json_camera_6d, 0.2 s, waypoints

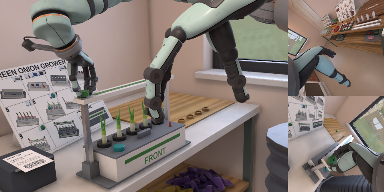R -149 -11 823, 5 97 24, 49 -23 84, 20, tips 12 23 104, 20 56 105, 5 54 105. L 55 4 327, 5 97 25, 92 -14 37, 81, tips 13 10 103, 18 -89 104, 3 -90 105. Base. Camera 421, -5 -97 -25
{"right": {"position": [-0.149, -0.011, 0.823], "rotation": [-0.871, -0.082, 0.485, 0.490, -0.235, 0.840], "gripper": 0.020, "thumb": [0.012, 0.023, 0.104], "index": [0.020, 0.056, 0.105], "middle": [0.005, 0.054, 0.105]}, "left": {"position": [0.055, 0.004, 0.327], "rotation": [-0.389, -0.209, 0.897, 0.920, -0.138, 0.367], "gripper": 0.081, "thumb": [0.013, 0.010, 0.103], "index": [0.018, -0.089, 0.104], "middle": [0.003, -0.090, 0.105]}, "base": [0.000, 0.000, 0.000]}

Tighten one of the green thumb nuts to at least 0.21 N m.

{"right": {"position": [-0.148, -0.012, 0.823], "rotation": [-0.583, -0.173, 0.794, 0.811, -0.179, 0.556], "gripper": 0.005, "thumb": [0.016, 0.050, 0.093], "index": [0.018, 0.041, 0.100], "middle": [0.005, 0.041, 0.099]}, "left": {"position": [0.055, 0.003, 0.328], "rotation": [-0.389, -0.210, 0.897, 0.920, -0.137, 0.367], "gripper": 0.081, "thumb": [0.013, 0.010, 0.103], "index": [0.018, -0.089, 0.104], "middle": [0.003, -0.090, 0.105]}, "base": [0.000, 0.000, 0.000]}
